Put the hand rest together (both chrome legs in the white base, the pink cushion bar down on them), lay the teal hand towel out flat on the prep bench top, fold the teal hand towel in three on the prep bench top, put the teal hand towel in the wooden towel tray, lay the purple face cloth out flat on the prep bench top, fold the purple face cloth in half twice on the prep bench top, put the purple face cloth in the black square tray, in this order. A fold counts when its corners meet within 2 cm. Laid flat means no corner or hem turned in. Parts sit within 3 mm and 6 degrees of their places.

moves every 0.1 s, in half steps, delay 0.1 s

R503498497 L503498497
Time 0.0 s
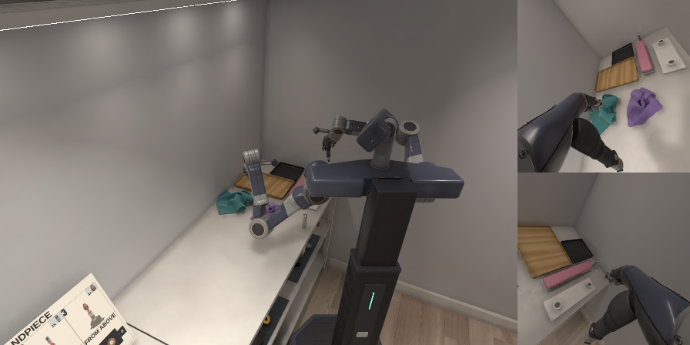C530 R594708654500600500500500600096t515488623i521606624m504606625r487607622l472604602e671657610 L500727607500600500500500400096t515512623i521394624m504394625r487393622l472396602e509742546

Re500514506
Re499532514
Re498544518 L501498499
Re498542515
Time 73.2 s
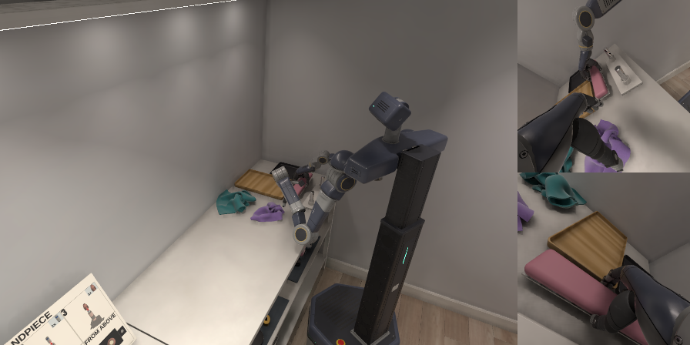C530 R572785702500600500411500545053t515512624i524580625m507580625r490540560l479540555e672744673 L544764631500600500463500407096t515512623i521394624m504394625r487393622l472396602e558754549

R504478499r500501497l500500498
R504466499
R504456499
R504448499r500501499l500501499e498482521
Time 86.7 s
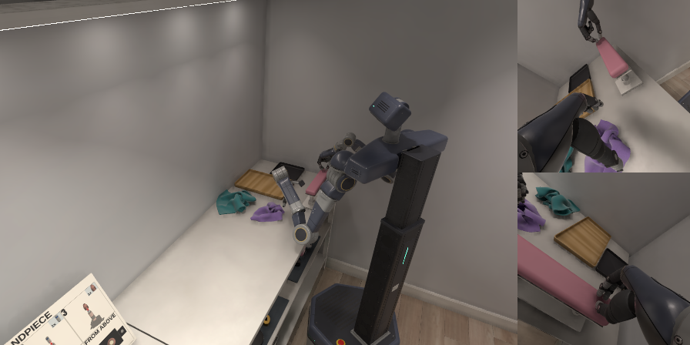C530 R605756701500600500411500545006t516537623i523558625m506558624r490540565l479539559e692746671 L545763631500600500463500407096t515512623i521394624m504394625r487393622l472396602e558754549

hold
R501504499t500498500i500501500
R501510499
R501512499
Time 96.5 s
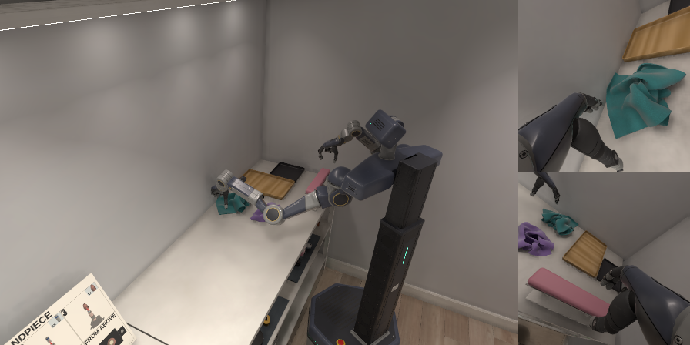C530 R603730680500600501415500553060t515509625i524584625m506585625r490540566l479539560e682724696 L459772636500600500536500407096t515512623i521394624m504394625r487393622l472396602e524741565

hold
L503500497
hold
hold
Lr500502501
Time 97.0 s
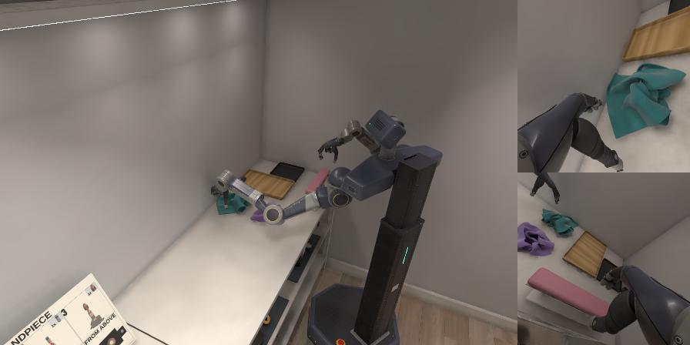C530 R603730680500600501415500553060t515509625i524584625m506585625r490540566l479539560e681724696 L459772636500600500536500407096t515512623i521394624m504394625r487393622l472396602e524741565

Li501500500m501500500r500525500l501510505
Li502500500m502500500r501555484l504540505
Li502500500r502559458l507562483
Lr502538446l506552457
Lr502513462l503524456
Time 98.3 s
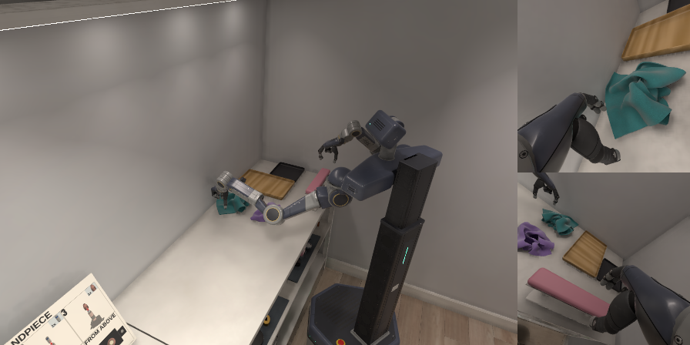C530 R603730680500600501415500553060t515509625i524584625m506585625r490540566l479539560e681724696 L458774637500600500535500406075t515499624i524411626m506407625r490460566l478461559e524741566

L494530508500506500500t500488500i500510500m500512500
L494532508501506501500t500496500i500505500m500505500
L497532506501506501500t500497500i500503500m500505500
L500534503t500501500m500501500
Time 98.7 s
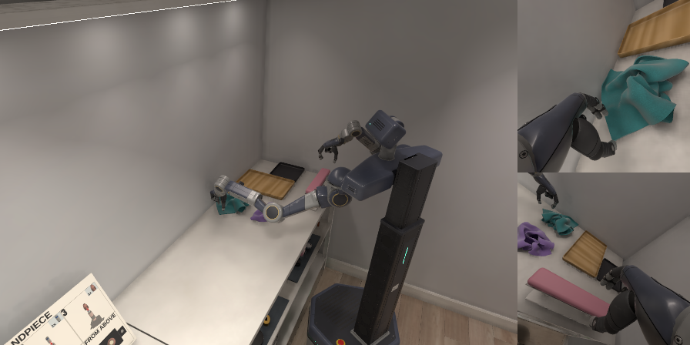C530 R603730680500600501415500553060t515509625i524584625m506585625r490540566l479539560e681724696 L456781639500600500531500405048t515485624i524423626m506421625r490460566l478461559e524741570

L501534501t500489499i499506499m500506499r500500498l501499499
L503532500499500501500t500498500i500500499m501501500r501500500l501500500
L501524499t500489499i500505499m500506499r500500499l501500499
L501514499t500503500i500497500m500499500r500500501l500500501
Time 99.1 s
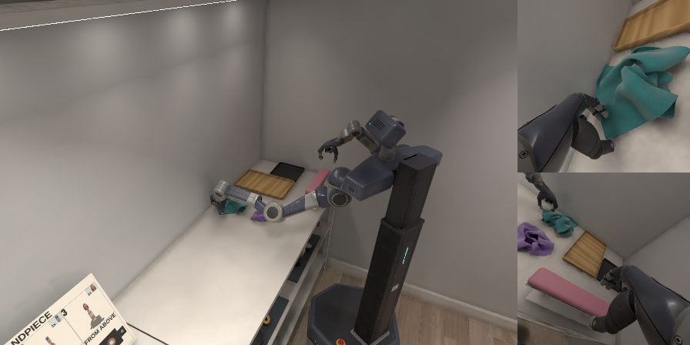C530 R603730680500600501415500553060t515509625i524584625m506585625r490540566l479539560e681724696 L456789639500600500529500404039t515480624i523427625m506425625r490460565l479461559e525743572

L504508499i500497501
Lm500496501
Li500495501
Li501495501
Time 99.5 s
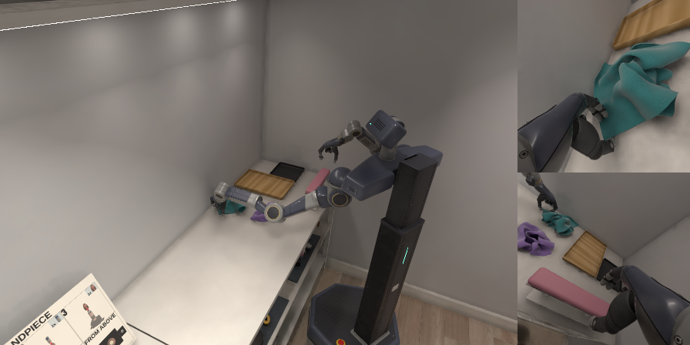C530 R603729680500600501415500553060t515509625i524584625m506585625r490540566l479539560e682724696 L456790639499600501529501404041t515482624i523426625m506425625r490460566l479461560e526743572

Lm501497501
Lt500495501i501503501m500503501
Lt500495500i500504500m500504500
Lt500495500i500505500m500505500
L503508497t500495500i500506500m500505500
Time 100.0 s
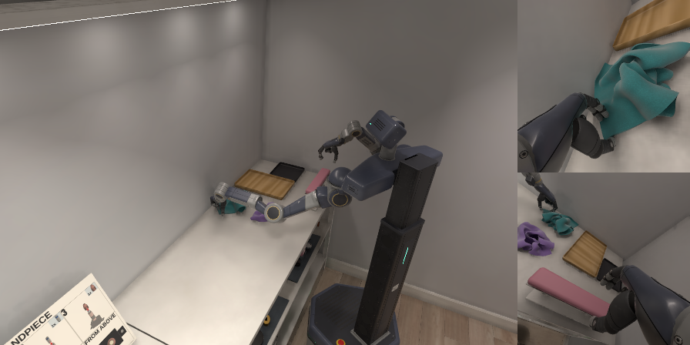C530 R603730680500600501415500553060t515509625i524584625m506585625r490540566l479539560e682724696 L456790639499600501529501404037t515479625i524427626m506426625r490460566l479461560e526743572

Lm500505500
Lt500496500i500506500m500505500
Lt500495500i500507500m500505500
Lt500495500m500505500
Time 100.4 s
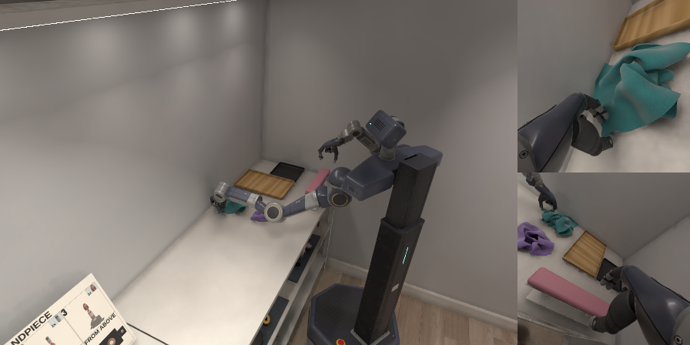C530 R603730680500600501415500553060t515509625i524584625m506585625r490540566l479539560e682724696 L456790640499600501529501404028t515475625i524432626m506432625r490460566l479461560e526743572

Lt500495500i500507500m500505500
Lt500495500i500507499m500505500
Lt500495500i500508499m500505500
Lt500495500i500507499m500505500
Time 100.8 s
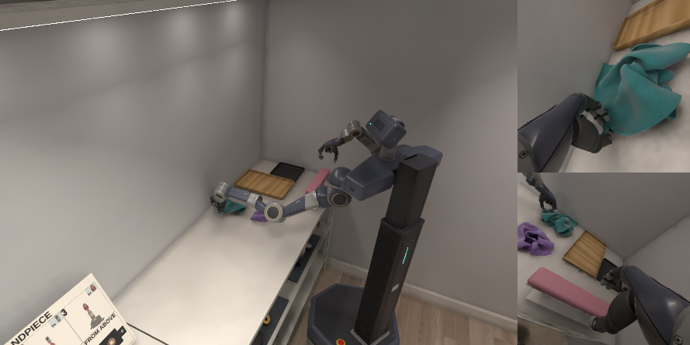C530 R603730680500600501415500553060t515509625i524584625m506585625r490540566l479539560e682724696 L456790640499600501529501404016t515469625i524438626m506438625r490460566l479461560e526743572

Lt500494500i500506500m500505500
Lt500494500i499500500m500505500
Lt500492499m500506500
Lt500491499m500506500
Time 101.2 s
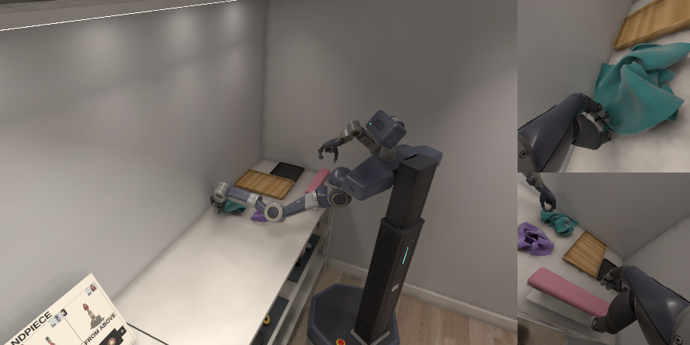C530 R603730680500600501415500553060t515509625i524584625m506585625r490540566l479539560e681724696 L456790640499600501529501404009t515466626i524443626m507442626r490460566l479461560e526743572

Lt500493498i500502499m500502499
Lt500489497i500506499m499504498r500500499l500500499
Lt501484495i499508498m499507497r500500497l501500497
Lt502476491i498512496m499511495
L503506494t504467485i497516493m499515492r500500497
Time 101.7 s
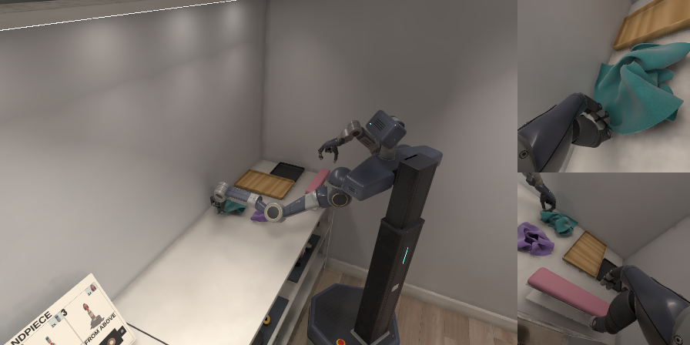C530 R603730680500600501415500553060t515509625i524584625m506585625r490540566l479539560e682724696 L456790640499600501529501404006t515464626i524443626m506444626r490460565l479461559e526743572

L502502496i497515494r500500497l501500497
L501500499
L501498499m497511494r500500497
L503498497r500500497l500500498
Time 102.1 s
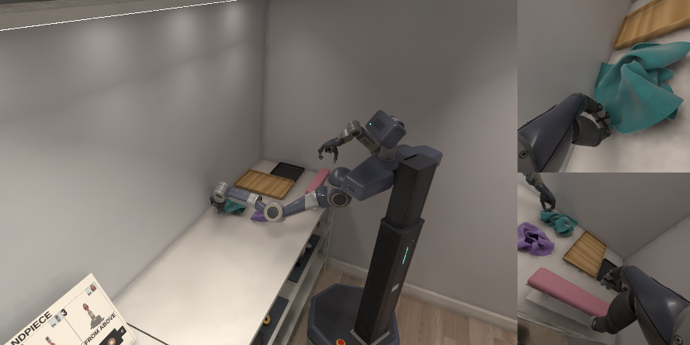C530 R603730680500600501415500553060t515509625i524584625m506585625r490540566l479539560e681724696 L455790639499600500529500404000t516460625i525446625m509447624r490460561l479461555e525743572

L504496499t503471486l500500498
Lr500499497
Ll500499498
hold
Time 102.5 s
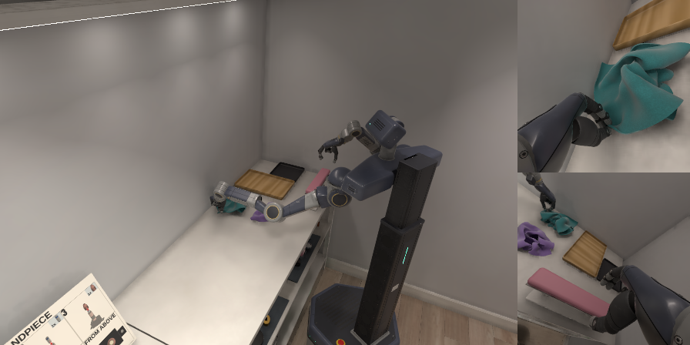C530 R603730680500600501415500553060t515509625i524584625m506585625r490540566l479539560e681724696 L456790639500600500529500404000t515460624i524446625m508447625r490460558l479461553e525743572

Lr499499499
Ll500499499
Lr500499499
L503496497r500498499l500499500
L502492496l500499500
L500488492
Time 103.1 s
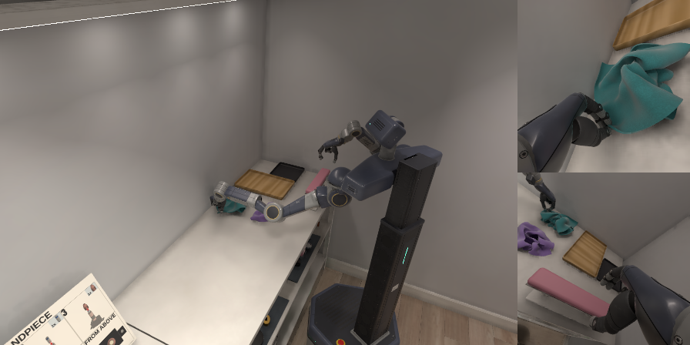C530 R603730680500600501415500553060t515509625i524584625m506585625r490540566l479539560e681724696 L456790639500600500529500404000t515460624i524446625m508447625r490458556l478459551e525743572

L501482489
L501480486
L501478486
L501478486
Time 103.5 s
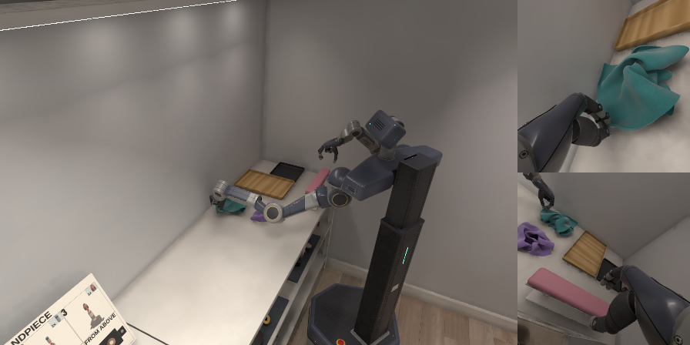C530 R603730680500600501415500553060t515509625i524584625m506585625r490540566l479539560e681724696 L455786637500600500529500404000t515459624i524446625m508447624r490457556l478458551e525742570

L499480487
L499484490
L502488493
hold
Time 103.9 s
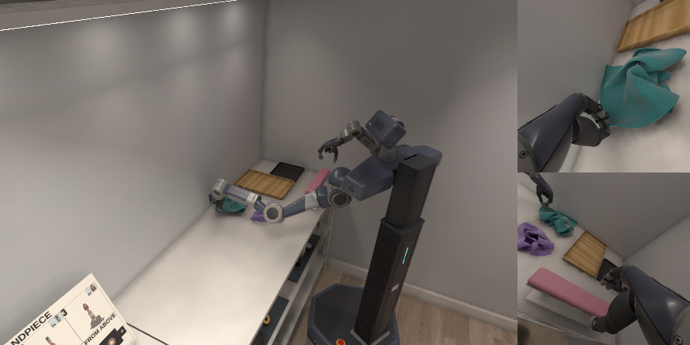C530 R603730680500600501415500553060t515509625i524584625m506585625r490540566l479539560e681724696 L454783634500600500529500404000t515459624i524446625m508447624r490457556l478458551e524741569

hold
hold
L502498493
L501498483
L497498470
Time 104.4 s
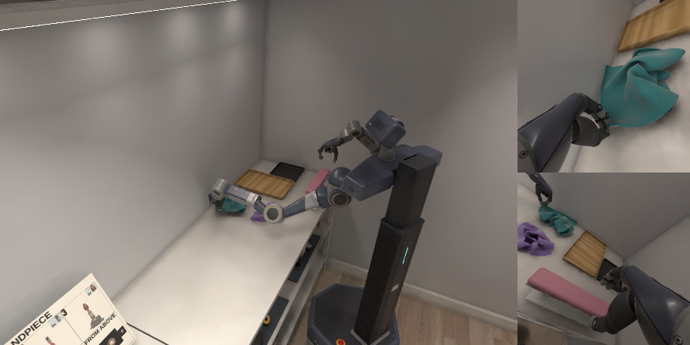C530 R603730680500600501415500553060t515509625i524584625m506585625r490540566l479539560e682724696 L454782633500600500529500404000t515459624i524446625m508447624r490457556l478458551e524741568

L494498457
L493498447500502500500
L492498443e497496470
L489498440
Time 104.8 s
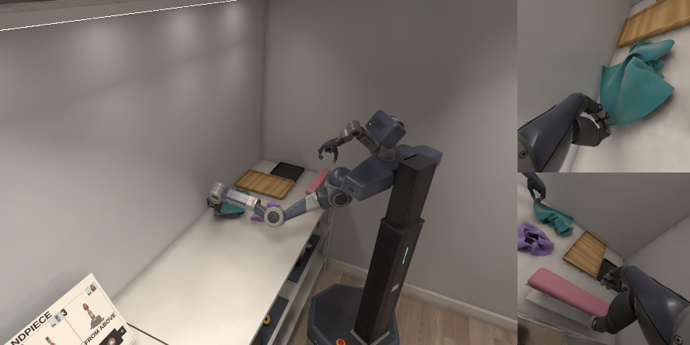C530 R603730680500600501415500553060t515509625i524584625m506585625r490540566l479539560e682724696 L452782623500600500528500404000t515459624i524446625m508447624r490457556l478458551e525742564

L488498438500502500500
L487498441
L490500441
L495498440
